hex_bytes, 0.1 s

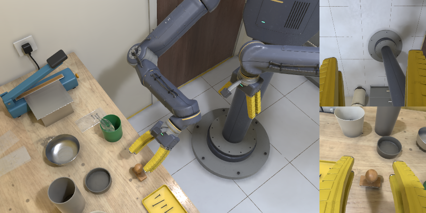R -68 1025 465, -68 52 -51, -60 0 80, 68. L 282 926 643, 0 100 0, -67 0 74, 110. Camera 1140, 0 83 56, 100 0 0

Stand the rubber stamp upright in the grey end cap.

7FD8027FC7F47F77FE656800800800800800800000
